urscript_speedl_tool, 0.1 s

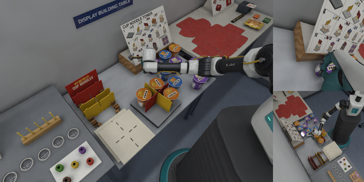R 44 806 803, 0 100 0, -7 0 100, 61, tips 13 4 124, 20 35 72, 4 126 121, -10 40 66, -22 39 60. Base. Camera 975, 0 80 60, 100 0 0

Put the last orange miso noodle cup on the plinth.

speedl(in_tool([0.007, -0.007, 0.000, 0.00, 0.00, 0.00]), a=5)
rq_move(93)
set_thumb([0.000, 0.000, 0.000])
set_index([0.000, 0.000, 0.000])
set_middle([0.000, 0.000, 0.000])
set_ring([0.000, 0.000, 0.000])
set_little([0.000, 0.000, 0.000])
set_base([0.014, -0.210, -0.47])
